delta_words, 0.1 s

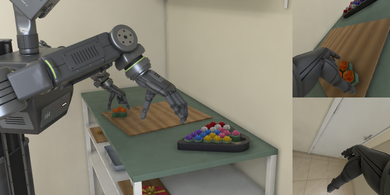R 29 294 839, 0 100 0, 97 0 -24, 81, tips 13 -10 103, 18 89 104, 3 89 105, -11 90 102, -24 88 86. L -153 550 1714, 0 100 -5, -100 0 5, 59, tips 13 9 103, 13 -87 104, 6 -36 62, -8 -34 55, -18 -33 50. Base. Camera 603, -1 28 96, 100 4 0

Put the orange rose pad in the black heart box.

R right 0 tipaway 0 L down 8 close 1t500500500i500500500m500499500r499500500l500500500 B500500500
